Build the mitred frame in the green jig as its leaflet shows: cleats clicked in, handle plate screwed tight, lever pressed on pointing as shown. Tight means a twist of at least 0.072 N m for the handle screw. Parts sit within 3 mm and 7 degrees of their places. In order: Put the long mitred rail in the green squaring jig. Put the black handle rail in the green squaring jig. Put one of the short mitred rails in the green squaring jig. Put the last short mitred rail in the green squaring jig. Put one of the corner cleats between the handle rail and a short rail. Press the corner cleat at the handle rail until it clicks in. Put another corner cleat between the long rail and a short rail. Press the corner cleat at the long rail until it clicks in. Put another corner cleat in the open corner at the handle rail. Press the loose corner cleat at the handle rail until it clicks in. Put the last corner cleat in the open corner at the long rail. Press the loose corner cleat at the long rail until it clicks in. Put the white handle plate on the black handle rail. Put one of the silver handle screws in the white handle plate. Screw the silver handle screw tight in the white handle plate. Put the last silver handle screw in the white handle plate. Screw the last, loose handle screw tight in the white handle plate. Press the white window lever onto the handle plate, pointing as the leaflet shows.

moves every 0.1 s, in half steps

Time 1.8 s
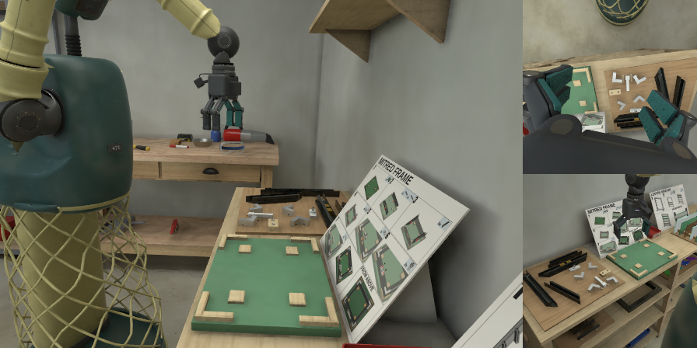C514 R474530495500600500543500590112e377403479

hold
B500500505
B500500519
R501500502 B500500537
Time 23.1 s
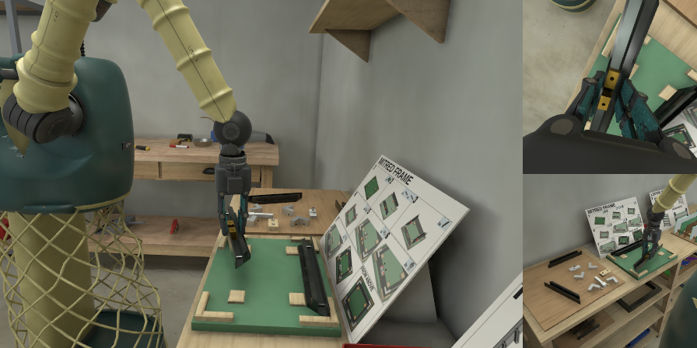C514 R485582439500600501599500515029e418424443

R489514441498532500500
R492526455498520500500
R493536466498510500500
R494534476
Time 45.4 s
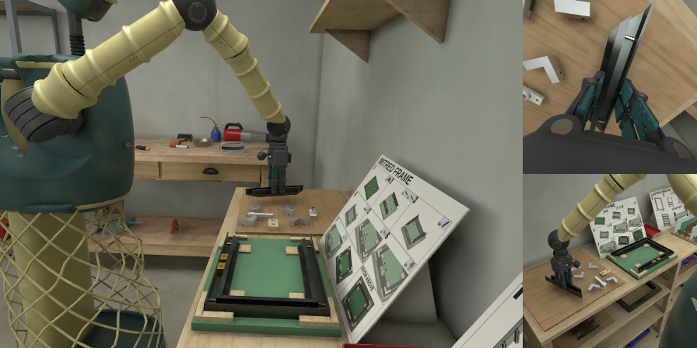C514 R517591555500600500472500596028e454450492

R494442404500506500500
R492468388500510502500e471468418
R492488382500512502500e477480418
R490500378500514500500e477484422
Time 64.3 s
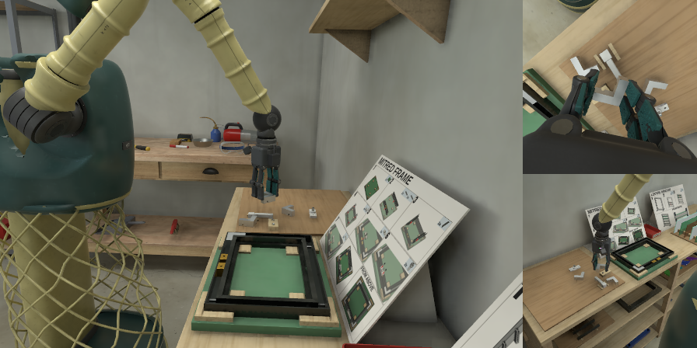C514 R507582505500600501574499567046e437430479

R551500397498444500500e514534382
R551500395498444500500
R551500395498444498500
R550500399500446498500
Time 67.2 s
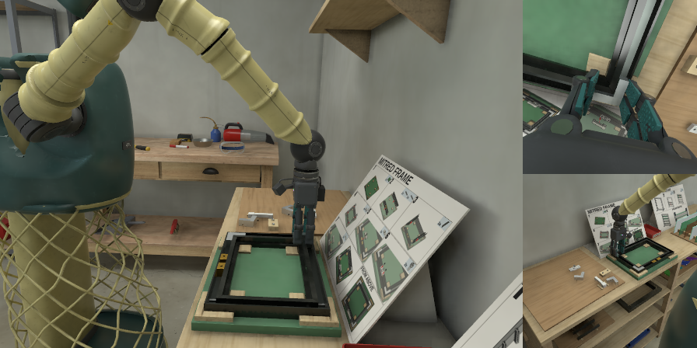C514 R530593457500600500503500600046e443456432

hold
R500500502500500500514
R500500502500500500507
hold
R500500500
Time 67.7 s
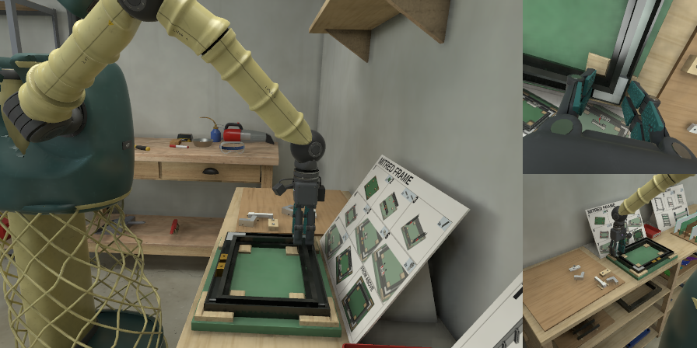C514 R530593457500600500503500600053e443456432

hold
hold
R500496500
R500486500
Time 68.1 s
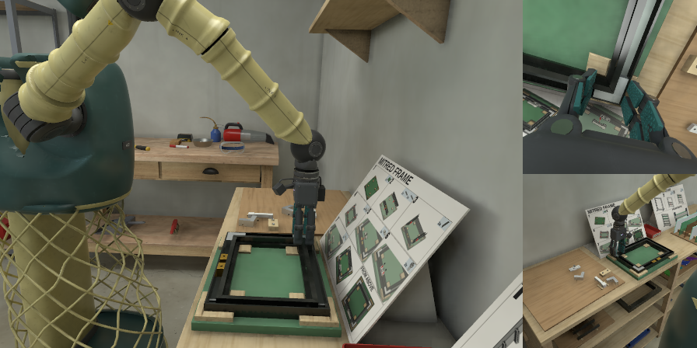C514 R530593457500600500503500600054e443456432

R500482502500488500490
R502488502502456500500
R502498500504428502481e489536445
R504502498506418501500
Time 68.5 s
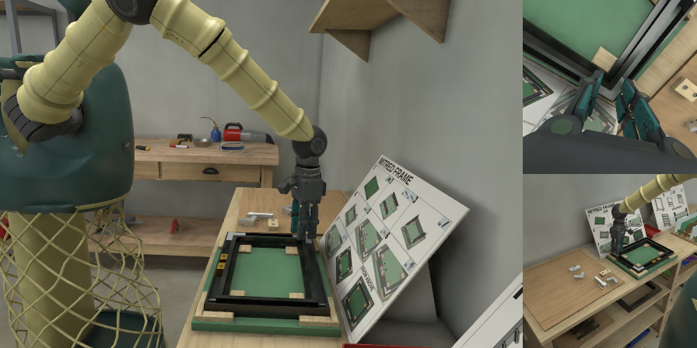C514 R531591457499600502465498594032e441459426

R504502496506418503488
R504498500504418504500
R502498502504420504489e501540466
R502500502502420504500
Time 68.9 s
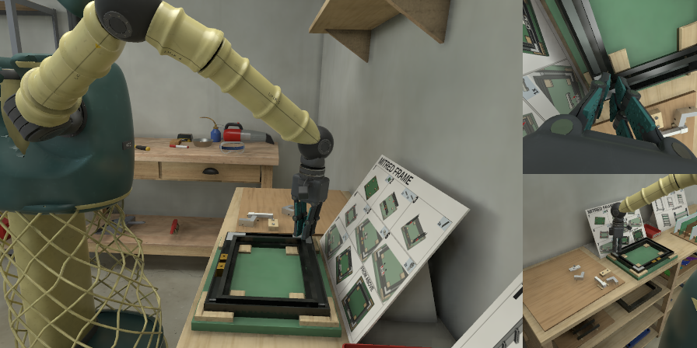C514 R532591456494600504417493555011e441468417

R502502498502418504488
R504500500502418504500e505532486
R502500500500432504500
R502498500500464502500
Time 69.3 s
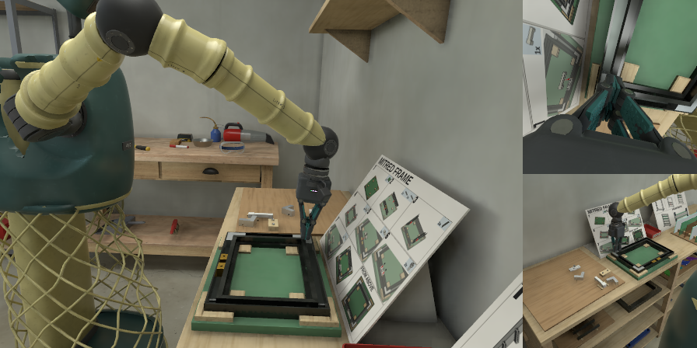C514 R532591456490600501401490507000e442474414

R500500500501490506500
R502506500499500516500
R504510502500502520500
R502512502
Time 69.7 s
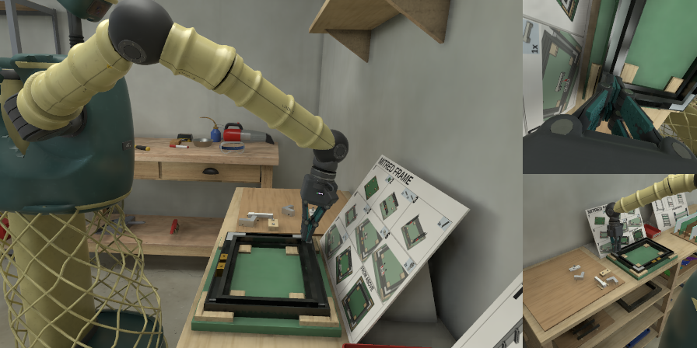C514 R533593456480598501402479503000e446478417

R498512502
R498506500500500500500
R500508500
hold
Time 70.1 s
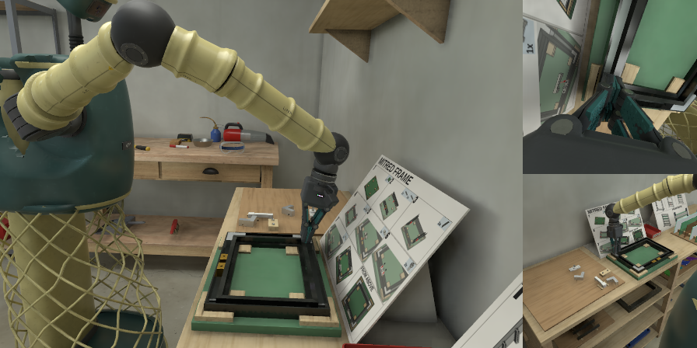C514 R533593456479598501402479503000e447479417

hold
hold
R498494500
R499478506e494492495
R498460528
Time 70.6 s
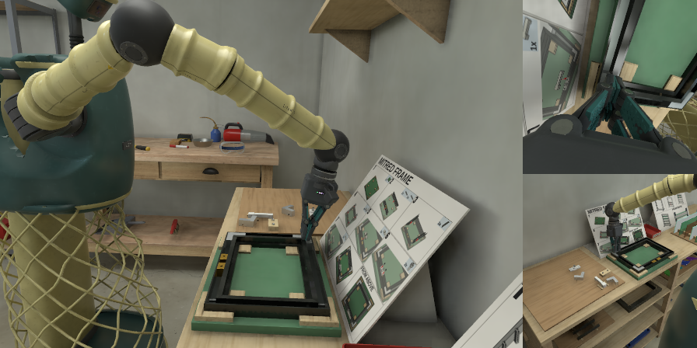C514 R533592456479598501402479503000e446478417

R497450556500504498514
R495460589499516494512
R493476609499530492528e510464543
R492490617497540490500e513464553
